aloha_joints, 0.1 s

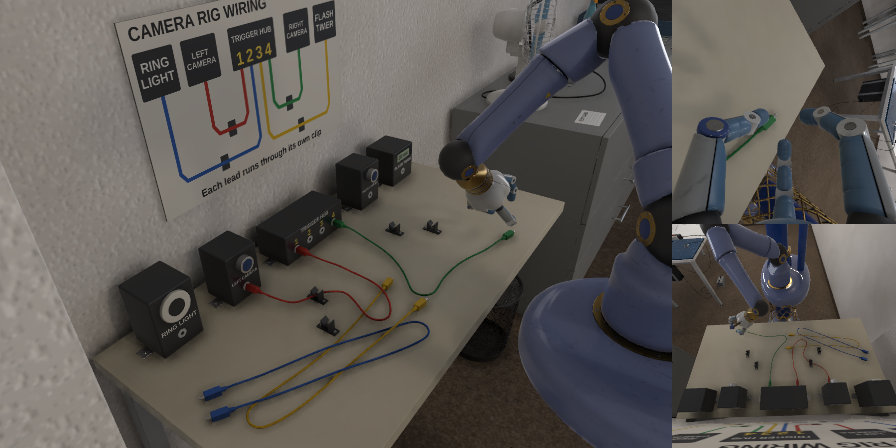R joints 57 49 54 124 91 -83 37, 387 -252 859, -16 -69 -71, -92 -15 35, 41, tips 0 -28 146, 25 15 147, -25 15 147. Torso joints 501. Base. Camera 72 730 1456, 53 -66 -54, -80 -60 -5
[0.993, 0.863, 0.943, 2.160, 1.591, -1.445, 0.639, 0.29, 0.000, -0.028, 0.146, 0.025, 0.015, 0.147, -0.025, 0.015, 0.147, 0.501, 0.000, 0.000, 0.000]

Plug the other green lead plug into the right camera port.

[0.972, 0.897, 0.912, 2.155, 1.563, -1.440, 0.667, 0.23, 0.000, -0.023, 0.146, 0.021, 0.012, 0.147, -0.021, 0.012, 0.147, 0.501, 0.000, 0.000, 0.000]
